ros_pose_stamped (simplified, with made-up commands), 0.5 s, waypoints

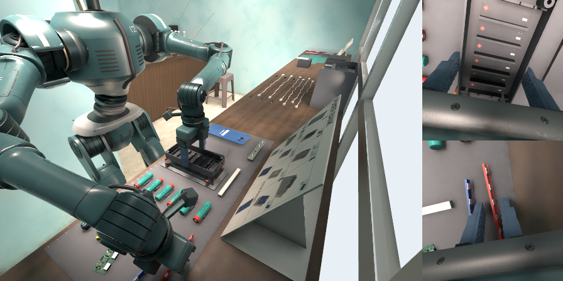R 580 -308 35, -1 34 -94, 100 3 0, 22. L 433 -36 57, 0 0 -100, 0 100 0, 84. Base. Camera 754 -465 462, -43 72 -54, 85 52 2
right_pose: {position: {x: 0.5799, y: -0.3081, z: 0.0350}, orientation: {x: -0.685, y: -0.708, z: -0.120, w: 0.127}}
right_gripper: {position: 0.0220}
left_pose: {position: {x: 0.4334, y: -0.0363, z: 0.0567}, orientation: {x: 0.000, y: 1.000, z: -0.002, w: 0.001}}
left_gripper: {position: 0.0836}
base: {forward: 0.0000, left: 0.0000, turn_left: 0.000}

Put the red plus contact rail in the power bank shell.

right_pose: {position: {x: 0.5798, y: -0.3080, z: 0.0290}, orientation: {x: -0.684, y: -0.708, z: -0.121, w: 0.125}}
left_pose: {position: {x: 0.4333, y: -0.0407, z: 0.0446}, orientation: {x: -0.003, y: 1.000, z: 0.000, w: -0.001}}
left_gripper: {position: 0.0773}
base: {forward: -0.0005, left: -0.0001, turn_left: 0.000}
